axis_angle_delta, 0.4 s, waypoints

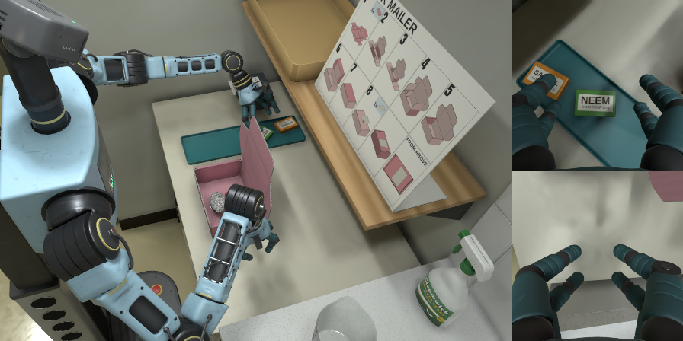R 421 -158 937, 18 1 -98, 98 7 18, 34, tips 18 -25 131, 19 25 131, -19 25 131, -19 -25 131. L 608 305 895, 39 -49 -78, -77 -64 1, 91, tips 19 53 131, 19 -53 131, -19 -53 131, -19 53 131. Base. Camera 201 -649 1906, 24 58 -78, 95 -32 6

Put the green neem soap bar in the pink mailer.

right position: -0.1 0.0 0.0; rotation: 0.89 -0.44 0.11 0.1; gripper: 3.5; thumb: 0.0 0.0 0.0; index: 0.0 0.1 0.0; middle: 0.0 0.1 0.0; ring: 0.0 0.0 0.0
left position: 0.6 -0.8 -6.5; rotation: 0.46 0.09 -0.89 1.7; gripper: 9.1; thumb: 0.0 0.1 0.0; index: 0.0 0.0 0.0; middle: 0.0 -0.1 0.0; ring: 0.0 0.0 0.0
base: 0.0 0.0 0.0
